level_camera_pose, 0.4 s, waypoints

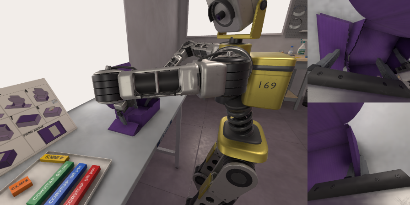R -60 415 930, -44 88 21, 43 0 90, 9. L -137 380 723, 16 93 33, 40 -36 84, 110. Base. Camera 438, -1 40 92, 100 3 0
R485604482456588521543500590009 L466595431516593533540464584110 B500500500

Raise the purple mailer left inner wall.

R485608483455587521543500590001 L460591419516593533540464584109
